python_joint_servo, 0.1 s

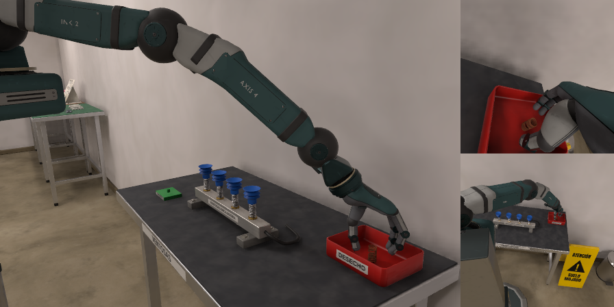R joints 54 92 42 10 0, 503 -588 40, 0 0 -100, 59 -81 0, 51, tips 15 14 125, 21 80 126, 4 80 126. Torso joints 867. Base. Camera -183 -871 415, 69 68 -24, 69 -72 -4
arm.servo_j([0.946, 1.597, 0.729, 0.167, -0.003])
arm.gripper.move(0.051)
arm.move_thumb(0.015, 0.014, 0.125)
arm.move_index(0.021, 0.080, 0.126)
arm.move_middle(0.004, 0.080, 0.126)
torso.move(0.867)
base.move(0.000, 0.000, 0.000)

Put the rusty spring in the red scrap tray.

arm.servo_j([0.945, 1.480, 0.867, 0.148, -0.002])
arm.move_middle(0.004, 0.079, 0.125)
base.move(0.000, 0.000, -0.001)
